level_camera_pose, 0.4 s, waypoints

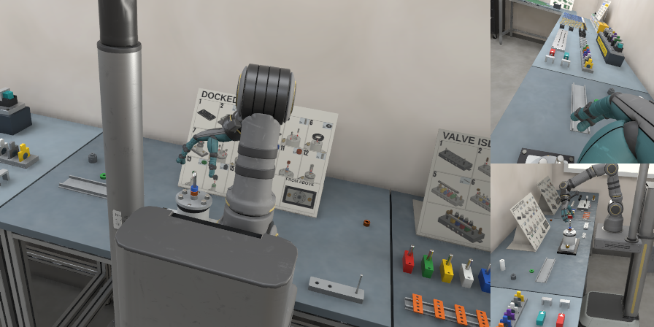R -67 543 951, -28 88 -39, -81 0 58, 81, tips 12 -9 104, 19 88 105, 5 85 105. Base. Camera 1592, 5 48 87, 100 -9 0
R483636488472588461419500558081t500500500i500500500m500500500 B500500500

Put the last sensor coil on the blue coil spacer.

R485636488472588462419500559072t500510501i500494501m501495500
